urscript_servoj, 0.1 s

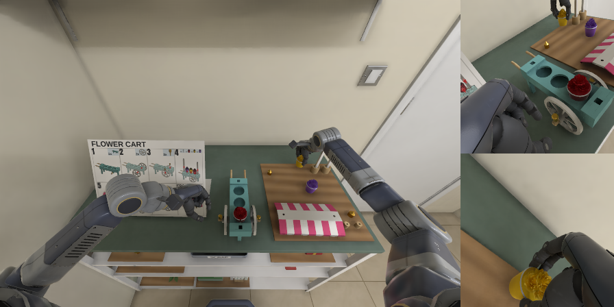R joints 40 69 -68 56 46 -59 12, 686 -347 71, 0 -12 -99, 100 -1 0, 37, tips 15 17 124, 24 69 125, 6 69 125, -10 41 57, -21 41 52. L joints 66 55 -82 126 65 -72 35, 374 81 137, -18 -36 -91, -90 43 0, 14, tips 15 -26 124, 15 -68 126, 7 -44 74, -10 -40 66, -22 -40 59. Torso joints 540. Base. Head 0 41. Camera 118 0 609, 75 0 -66, 0 -100 0
servoj([0.7049, 1.1971, -1.1859, 0.9757, 0.7997, -1.0359, 0.2042]) # right
rq_move(156) # right
set_thumb([0.015, 0.017, 0.124]) # right
set_index([0.024, 0.069, 0.125]) # right
set_middle([0.006, 0.069, 0.125]) # right
set_ring([-0.010, 0.041, 0.057]) # right
set_little([-0.021, 0.041, 0.052]) # right
servoj([1.1490, 0.9533, -1.4389, 2.2077, 1.1308, -1.2632, 0.6034]) # left
rq_move(217) # left
set_thumb([0.015, -0.026, 0.124]) # left
set_index([0.015, -0.068, 0.126]) # left
set_middle([0.007, -0.044, 0.074]) # left
set_ring([-0.010, -0.040, 0.066]) # left
set_little([-0.022, -0.040, 0.059]) # left
set_torso([0.540])
set_base([0.000, 0.000, 0.0000])
set_head([-0.0003, 0.7214])

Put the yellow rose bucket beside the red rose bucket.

servoj([0.7120, 1.2326, -1.1754, 1.0323, 0.8087, -1.1026, 0.2334]) # right
rq_move(196) # right
set_thumb([0.016, 0.030, 0.122]) # right
set_index([0.023, 0.062, 0.124]) # right
set_middle([0.006, 0.063, 0.123]) # right
set_little([-0.021, 0.041, 0.051]) # right
servoj([1.1500, 0.9529, -1.4394, 2.2082, 1.1306, -1.2630, 0.6029]) # left
rq_move(216) # left
set_middle([0.006, -0.044, 0.074]) # left
set_base([0.000, 0.000, 0.0001])
